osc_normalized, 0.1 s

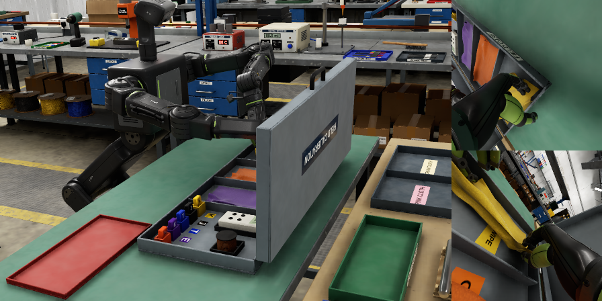R 682 -95 32, 31 30 -90, 0 95 32, 0, tips 15 42 123, 24 58 125, 6 57 125, -10 43 56, -22 42 51. L 487 6 41, 44 44 -78, 0 87 49, 50, tips 15 -14 125, 23 -78 126, 7 -79 126, -10 -40 66, -21 -39 60. Base. Camera 1189 -1685 679, -43 84 -34, 90 44 -5

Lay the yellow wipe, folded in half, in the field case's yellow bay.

[0.000, 0.000, 0.000, 0.000, 0.000, 0.000, 1.00, 0.000, 0.000, 0.000, 0.000, 0.000, 0.000, 0.000, 0.000, 0.000, 0.000, 0.000, 0.000, 0.000, 0.000, 0.000, 0.000, 0.000, 0.000, 0.000, 0.000, 0.000, -0.08, 0.000, 0.000, 0.000, 0.008, -0.006, -0.002, 0.000, 0.000, 0.000, 0.000, 0.000, 0.000, 0.000, 0.000, 0.000, 0.000, 0.000, 0.000]
